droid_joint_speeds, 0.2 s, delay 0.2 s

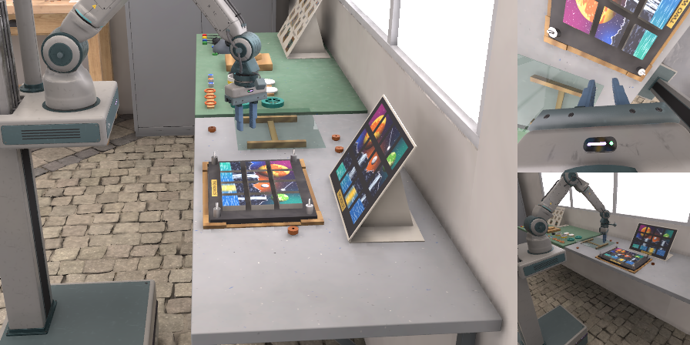R joints 3 40 -16 102 16 41 35, 561 -133 118, 0 0 -100, -88 -47 0, 31. Torso joints 611. Base. Camera 450 -2004 822, 7 91 -41, 100 -8 0

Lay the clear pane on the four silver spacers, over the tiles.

[0.01, -0.01, 0.00, 0.01, 0.00, -0.01, -0.02, 0.72, 0.000, -0.035, 0.000, -0.02]
